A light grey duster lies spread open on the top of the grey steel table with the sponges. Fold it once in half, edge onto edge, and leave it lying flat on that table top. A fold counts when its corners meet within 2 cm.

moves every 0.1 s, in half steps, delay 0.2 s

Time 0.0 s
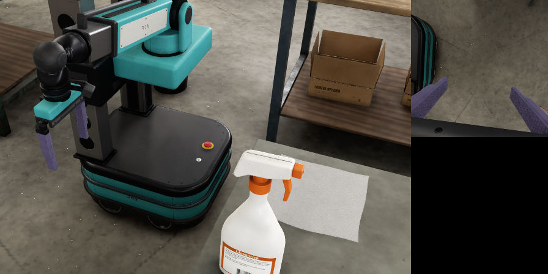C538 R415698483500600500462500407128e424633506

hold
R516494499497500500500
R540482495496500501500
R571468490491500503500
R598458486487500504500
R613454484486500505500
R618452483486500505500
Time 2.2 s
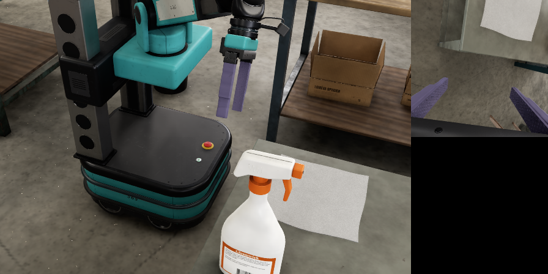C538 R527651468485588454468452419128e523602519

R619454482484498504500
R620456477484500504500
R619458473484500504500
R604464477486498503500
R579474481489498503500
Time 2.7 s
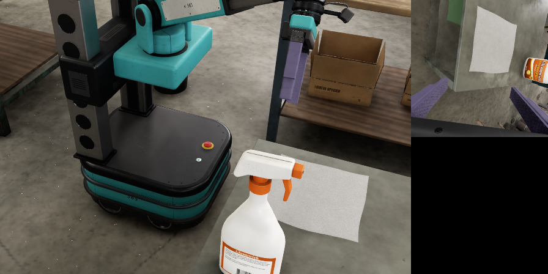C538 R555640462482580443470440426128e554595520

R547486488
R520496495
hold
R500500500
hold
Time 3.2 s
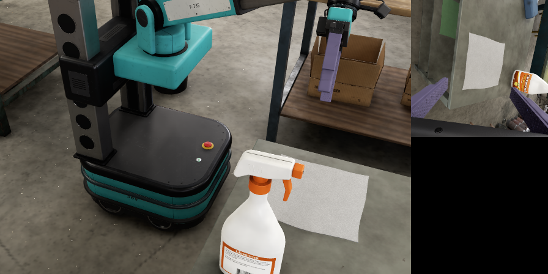C538 R567637460481577439471436429128e565594519

R501514496497498500500
R503538489493496499500
R506564480490492496500
R507582476487490493500
R509590475486488491500
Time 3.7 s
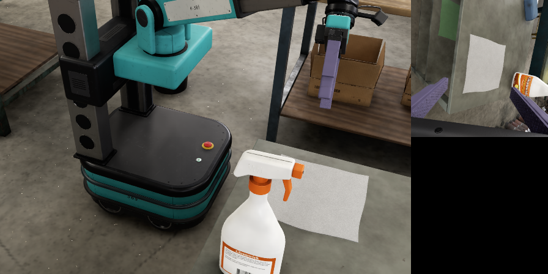C538 R568644457484574435472434431128e563602520

R510592473486488491500
R510592473486488491500
R510592473485488493500
R509580477489488494500
R506562483492490494500
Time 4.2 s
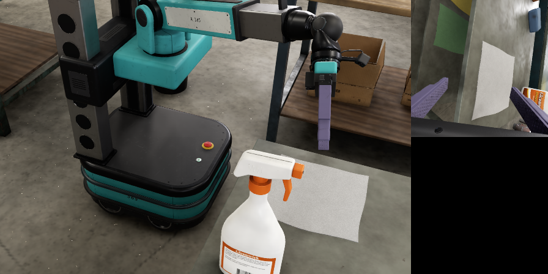C538 R570671450497565424475426438128e557629521

R504536490
R503514497
hold
R500500500500500500500
hold
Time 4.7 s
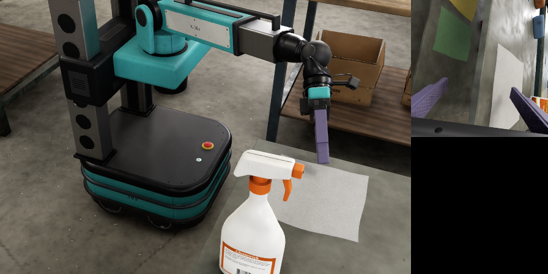C538 R571678448501563422475425439128e554638521

R500510500
R500524500
R500530500
R500528500
R500520503497500500500
R503512506494500503500
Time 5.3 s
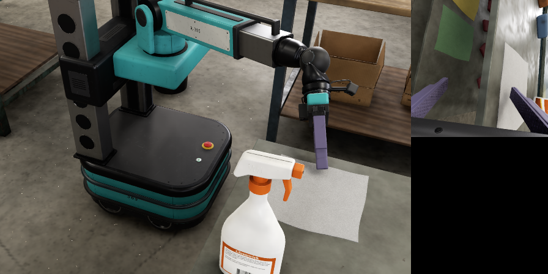C538 R571684448501562422475425439128e554643521

R507514516489500506500
R511518526480500508500
R512518533474500511500
R515518536473500512500
R515516533474500511500
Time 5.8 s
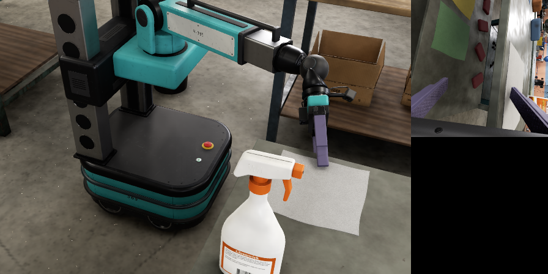C538 R573686452498548412481414453128e557653531

R512514527480500508460
R508496520487500504460
R503470514496500501460
R497444500
R494436489500500500460
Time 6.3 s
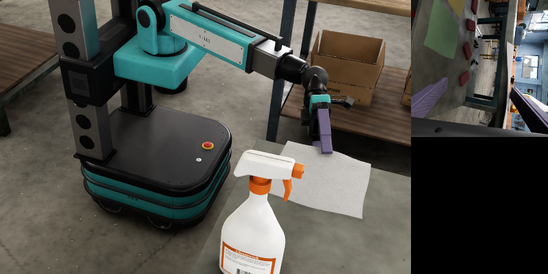C538 R575683459495532406487406468105e560661541

R496444482500500500460
R496454484500500500460
R499472490500500500460
R500486497500500500465
hold
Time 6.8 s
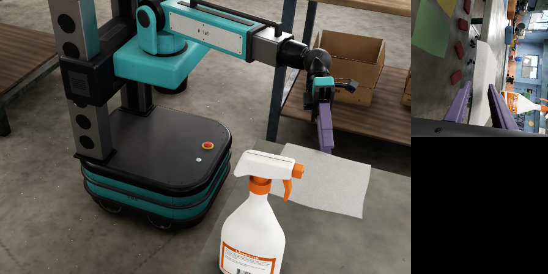C538 R574671455495533406487406468004e559650538

R500500500
hold
hold
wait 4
R499498499513502496500
R499494499526502489500
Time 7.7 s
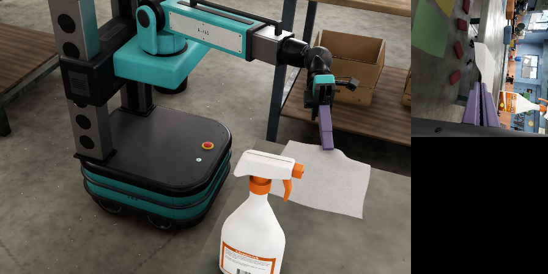C538 R574671455495534406487407467002e559650538

R499490496538500485500
R499490496545500481500
R499490496551500478500
R497488494553500479500
R499488493553498479500
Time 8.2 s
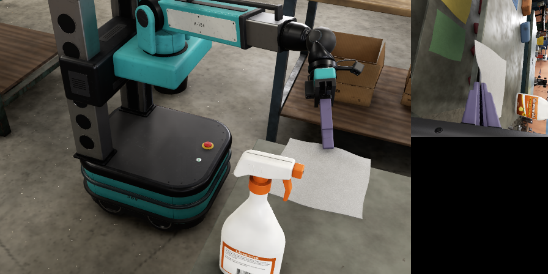C538 R574668454503567426473429435002e556630527

R499488493551500478500
R497488491551500478500
R496488487551500478500
R493486482551500478500
R490484476550500479500
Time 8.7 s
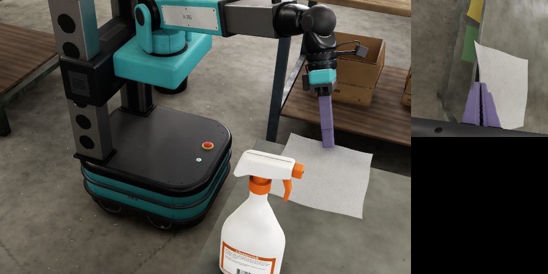C538 R573665452519592465463473411002e548610500

R486482463547498482500
R481482449540498484500
R475486437530500488500
R473492432518500493500
R473502429509500497500
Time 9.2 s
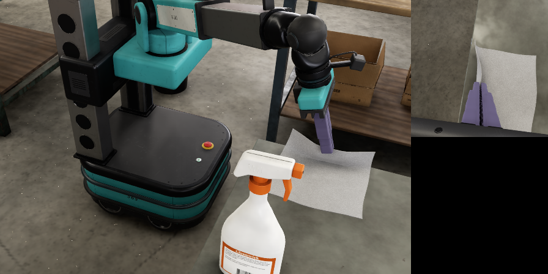C538 R569661441532595497463510408002e537602465

R471510428
R471520430
R474528436
R481530452
R489524472
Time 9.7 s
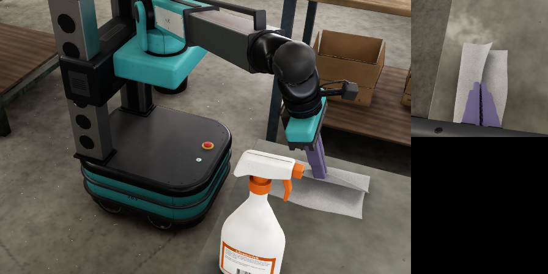C538 R560665421533594501463514408002e530605444

R497512489
hold
R500500500
hold
R500500500501500499540
R500500500501500499540
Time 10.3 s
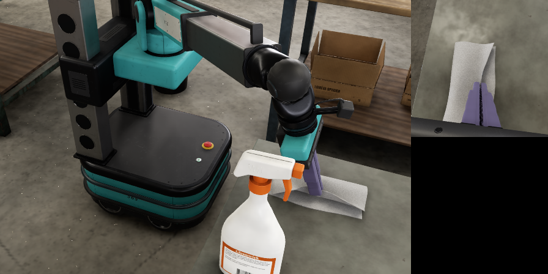C538 R560668419533594501463514408002e529608441

R500500500500500500540
R500500500500500500540
R500500500500500500540
R500500500500500500540
R500500500500500500538
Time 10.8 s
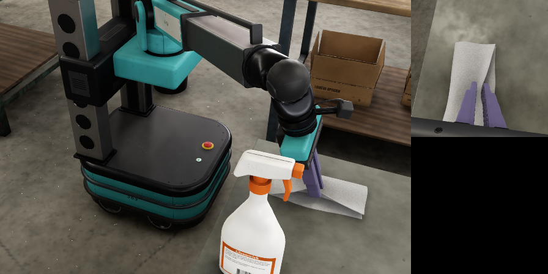C538 R560668419534594501463514408042e529608441

hold
hold
hold
R500500500499500501500
R500504500490500504500
R500508500482500507500
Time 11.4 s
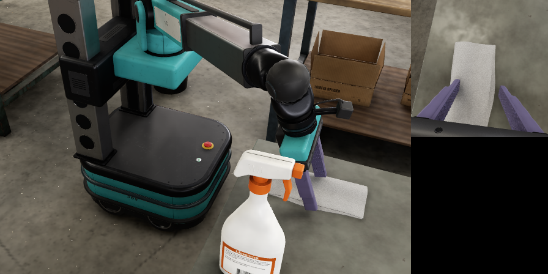C538 R560668418533594501463514408080e529608441

R501514501480500508500
R501516501484500507500
R500512500490500504500
hold
hold
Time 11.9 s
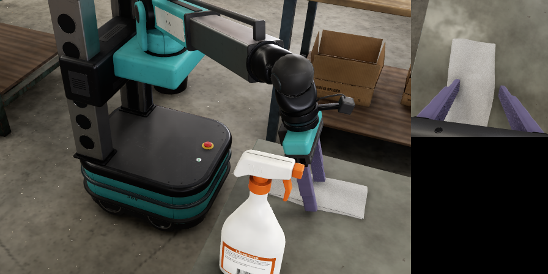C538 R560671419528595488463499407080e532611450

R501480501499500501500
R500458506496500504522
R498432518490502513500
R497418531486504520533
R498416547483504525500
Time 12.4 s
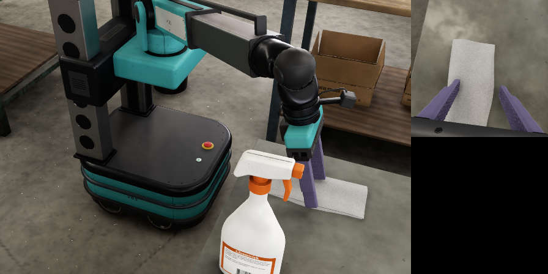C538 R559665419525596485463495407080e534603454

R498424555481504527524
R501430564481504527500
R501434566483504525505
R499450557486504520500
R499466542490502515500
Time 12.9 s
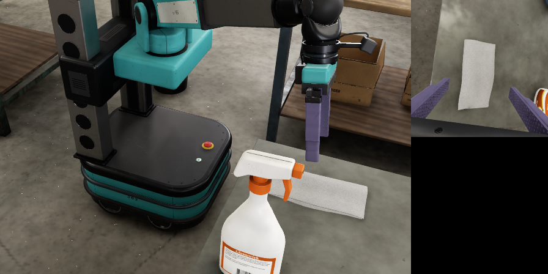C538 R559642435501594467463469412128e548587479

R500482523
hold
hold
R501502499500500500500
hold
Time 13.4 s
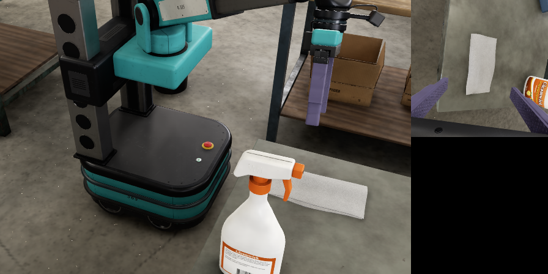C538 R559638441494592462465463414128e552584487

hold
hold
hold
hold
hold
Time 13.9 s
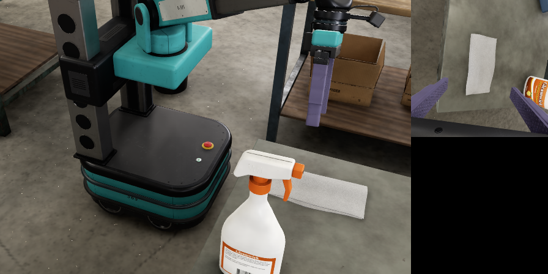C538 R559638441494592462465463414128e552584487

hold
hold
hold
hold
hold
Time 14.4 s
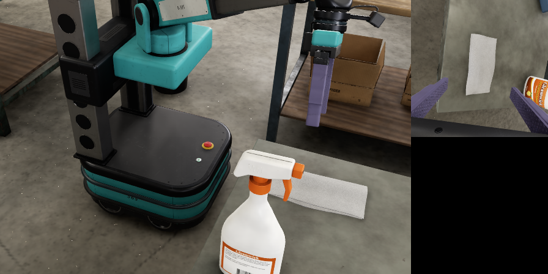C538 R559638441494592462465463414128e552584487

done
